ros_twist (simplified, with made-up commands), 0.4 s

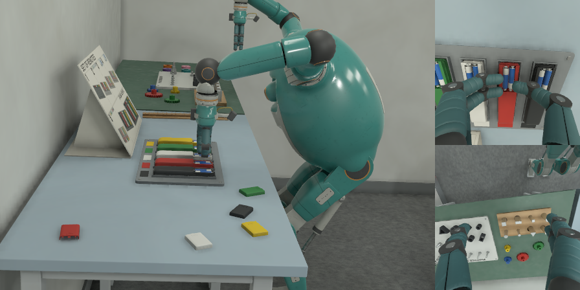R 283 -421 230, 0 0 -100, 0 100 0, 126, tips 0 -75 146, 12 74 147, -12 74 147. L 382 572 42, 0 0 -100, -8 100 0, 13, tips 0 16 130, 12 -14 131, -12 -14 131. Base. Camera 347 2093 537, 0 -96 -29, -100 -2 6

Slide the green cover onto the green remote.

right_twist: {linear: {x: 0.000, y: 0.000, z: 0.000}, angular: {x: 0.00, y: 0.00, z: 0.00}}
right_gripper: {position: 0.126}
right_thumb: {thumb_x: 0.000, thumb_y: 0.000, thumb_z: 0.000}
right_index: {index_x: 0.000, index_y: 0.000, index_z: 0.000}
right_middle: {middle_x: 0.000, middle_y: 0.000, middle_z: 0.000}
left_twist: {linear: {x: -0.083, y: 0.100, z: 0.087}, angular: {x: 0.00, y: 0.00, z: 0.26}}
left_gripper: {position: 0.047}
left_thumb: {thumb_x: 0.000, thumb_y: 0.032, thumb_z: 0.001}
left_index: {index_x: 0.000, index_y: -0.032, index_z: 0.000}
left_middle: {middle_x: 0.000, middle_y: -0.032, middle_z: 0.000}
cmd_vel: {linear: {x: 0.000, y: 0.000}, angular: {z: 0.000}}
